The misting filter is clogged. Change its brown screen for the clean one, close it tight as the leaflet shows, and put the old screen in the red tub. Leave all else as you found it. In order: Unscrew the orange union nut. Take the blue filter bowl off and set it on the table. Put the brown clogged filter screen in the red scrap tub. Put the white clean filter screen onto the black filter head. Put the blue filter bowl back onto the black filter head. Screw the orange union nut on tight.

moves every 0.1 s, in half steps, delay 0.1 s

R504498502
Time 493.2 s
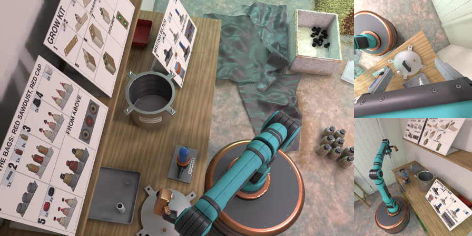C563 R519805292500600500452500412110

B501496500
B504484500
B508469500
B512456500
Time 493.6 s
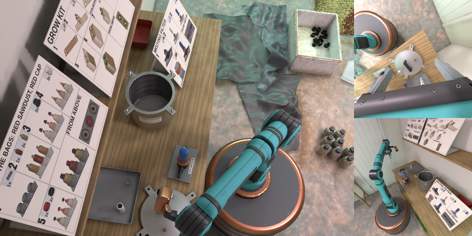C563 R520805295500600500452500412110

B514448500
B514446500
B513449500
B511457500
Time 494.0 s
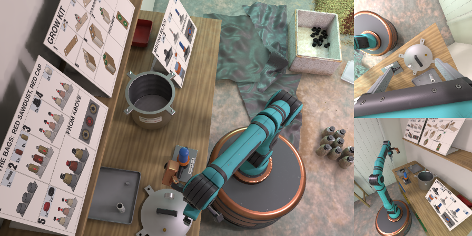C563 R525805318500600500452500412110

B508470500
B504486499
hold
hold
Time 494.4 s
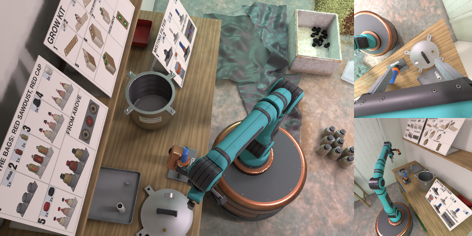C563 R528805329500600500451500413110

hold
hold
hold
hold
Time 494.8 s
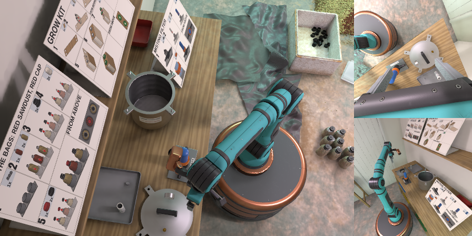C563 R528805328500600500451500413110

hold
R502500505500490500475
R501504512498478499500
R500512524499456497500
R497518536498436495500
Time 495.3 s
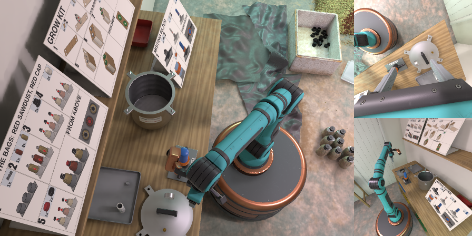C563 R528805329501600499458500409085

R495524546499416493500
R495526550499404493500
R495530555501398494500
R495530555501396492500
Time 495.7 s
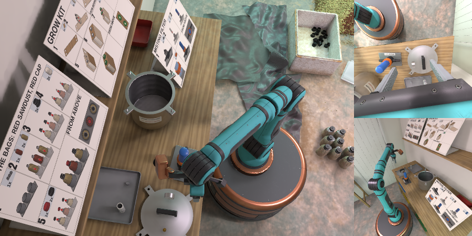C563 R526810337505600500504500400085

R493534560505396489500
R491536564508396486500
R490540572512396483500
R489542578517398481500
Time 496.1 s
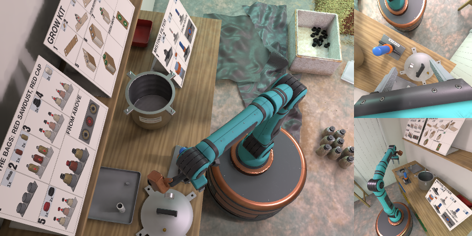C563 R525816346509599508560501420085

R488546585526400481500
R486548590534402482500
R485552598544406485500
R483554602551412488500
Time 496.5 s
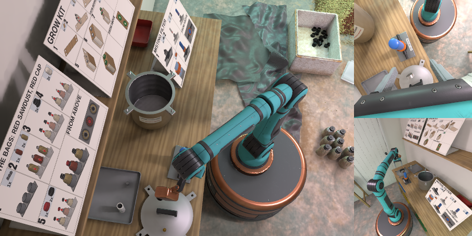C563 R522824360510595528594500466085

R483552597553424493500
R484546585549438498500
R488532565539454502500
R493520545527470503500
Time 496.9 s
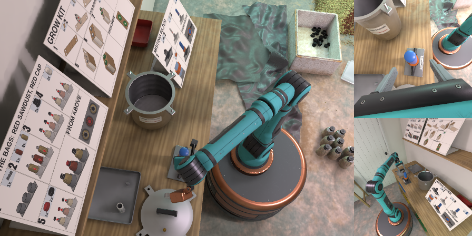C563 R519833376496583555600499508085

R496510524
R500504511507492503500
hold
hold
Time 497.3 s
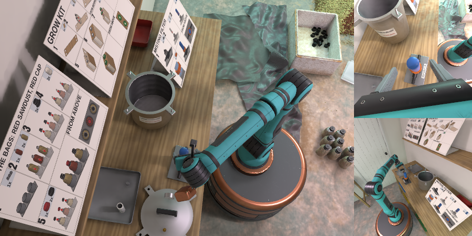C563 R518835380489578562598499519085

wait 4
R505496502
hold
hold
hold
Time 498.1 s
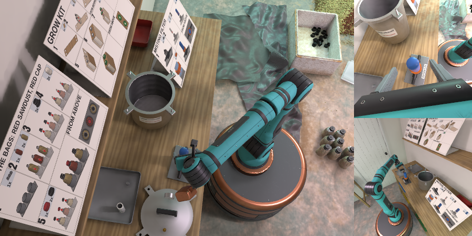C563 R518835380488577562598500519085

hold
R503508503
R502522505
R500550511
R498578514
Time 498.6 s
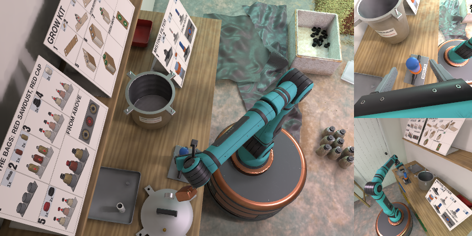C563 R518836381488577562598500519085

R496606518
R495622520498500499500
R497618521
R500604520
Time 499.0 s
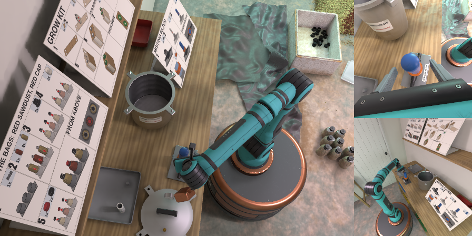C563 R517849383488577562598500519085

R502576516
R501552512
R501528507
hold
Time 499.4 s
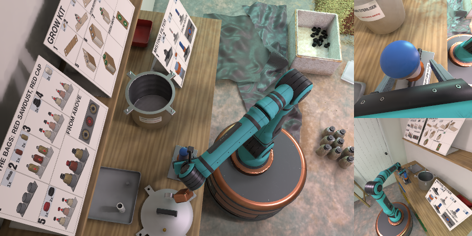C563 R517867386489578562598499519085

hold
R503500499500500500461
hold
hold
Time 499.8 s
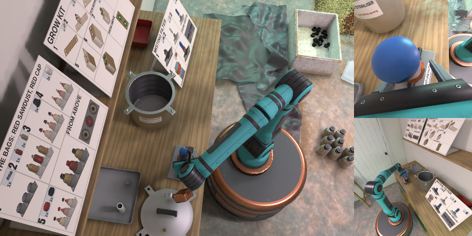C563 R517869386489578562598500519073

hold
hold
hold
R506500501500490500500
R506500501500474500500
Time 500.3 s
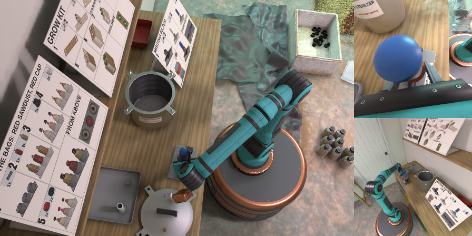C563 R516869386489578562598499519058

R504500502499448502500
R504502502499426502500
R502502501500410500500
R503502499500400500500
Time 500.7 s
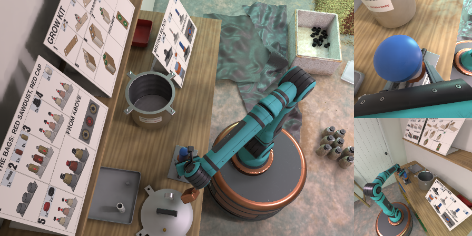C563 R516869386474578557591500542058

R503502499498396499500
R503502499498396499500
R503502499498398499500
R503502497500400500500
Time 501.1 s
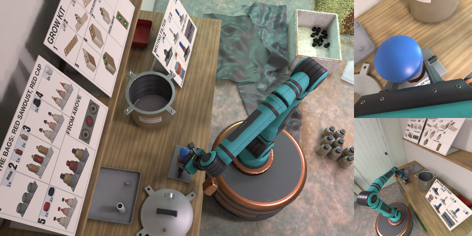C563 R515869385446578533553500585058

R505502498500408500500
R505502498500416500500
R505500498500428500500
R505498498500442500500
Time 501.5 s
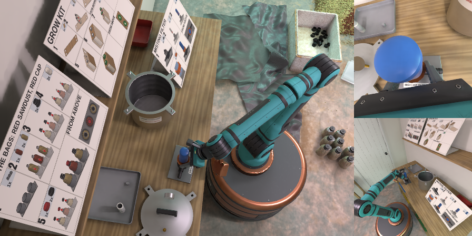C563 R515869384437578500500500600058

R505496498500460500500
R504496500500478500500
R504498500500496500516
R505498502500514500500
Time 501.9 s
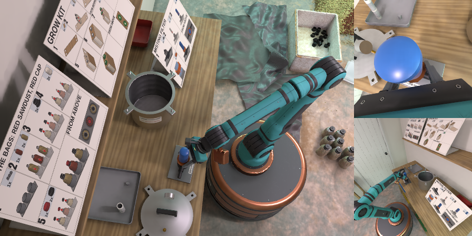C563 R515869383439578483473500596058

R505498502500532500500
R501498503500552500500
R499498502500564500500
R498496504500576500500
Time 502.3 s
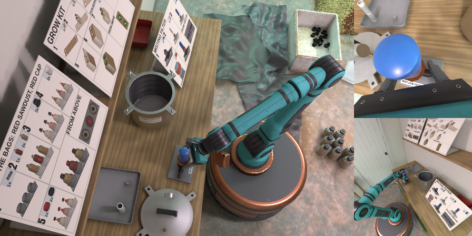C563 R516869384438578491486500599074

R500496504502590501500
R502498505502604501500
R504498506502616501500
R506498505502624501500
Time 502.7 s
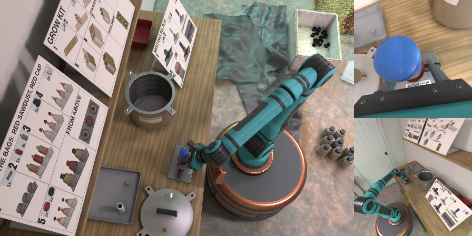C563 R515869385441578521534500594074

R508498506502626501500
R510498502502622501500
R510498502502600501500
R508496501501572498500
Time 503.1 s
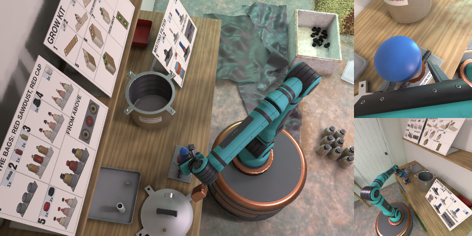C563 R516869386469578554587501550074

R505496502501542498500
R504496502501520498472
R504498502
hold
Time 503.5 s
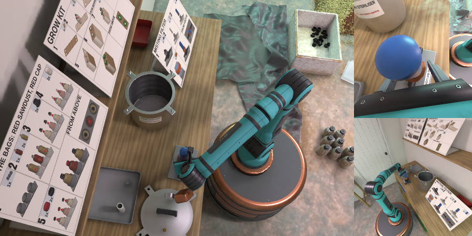C563 R517868386488578562598500519072

hold
R504500502500498500500
R504500502500490500500
R504502502500476500500
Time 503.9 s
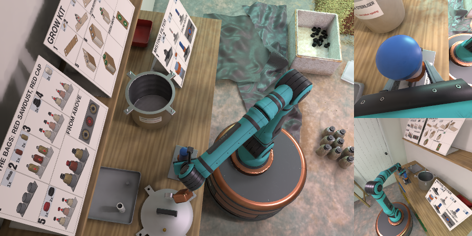C563 R517868386488578562598500519058

R504504502500452500500
R502504501500428500500
R502504501500410500500
R500504500500400500500
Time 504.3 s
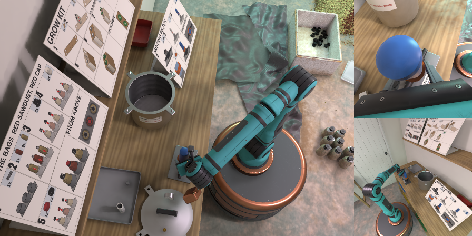C563 R516868386471578556589500546058

R500504500498398499500
R500504500498396499500
R501504498498396499500
R501504498500398500500
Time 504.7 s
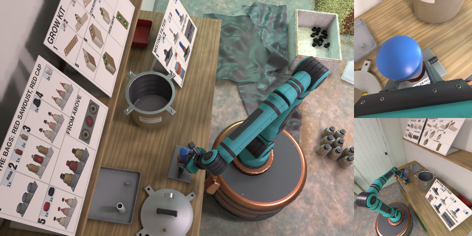C563 R515868385445578530548500588058

R501504498500406500500
R501504498500416500500
R503504497500426500500
R503502497500442500500
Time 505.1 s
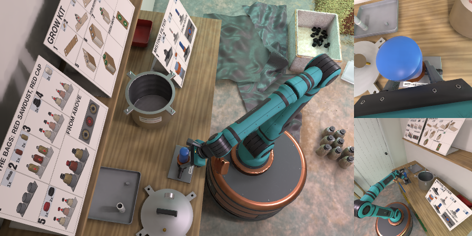C563 R515868384437578497495500600058

R503500499500458500500
R503500499500476500500
R502500501500492500516
R502500501500512500500
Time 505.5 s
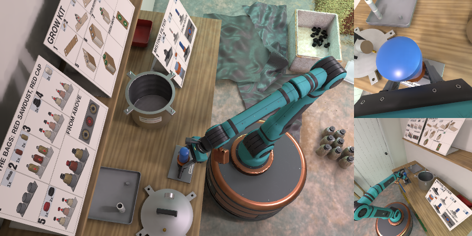C563 R515868383439578482472500596058

R502500501500530500500
R501500503500550500500
R501498503500564500500
R500498504502574501500
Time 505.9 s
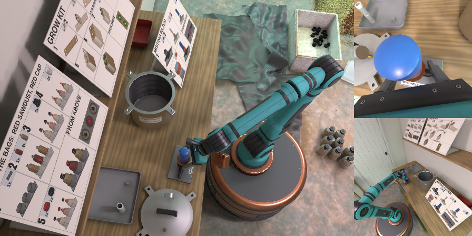C563 R515869384438578494490500600074

R500496504502588501500
R502498505502602501500
R502496505499616502500
R506498505500624500500
